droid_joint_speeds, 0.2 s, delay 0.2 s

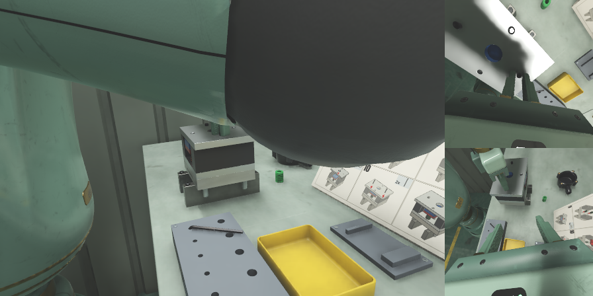R joints 77 36 -53 84 -106 112 82, 511 -116 248, -23 67 -70, 95 32 0, 70. L joints 108 23 -101 110 124 -96 146, 416 53 170, 0 0 -100, 50 -86 0, 15. Torso joints 305. Base. Camera 265 -479 287, 26 92 -27, 95 -29 -7

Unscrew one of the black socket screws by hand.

[0.02, 0.00, 0.01, 0.01, 0.00, 0.01, 0.01, 0.37, -0.03, 0.01, 0.08, 0.00, 0.03, -0.10, -0.24, 0.86, -0.008, 0.000, 0.000, 0.00]
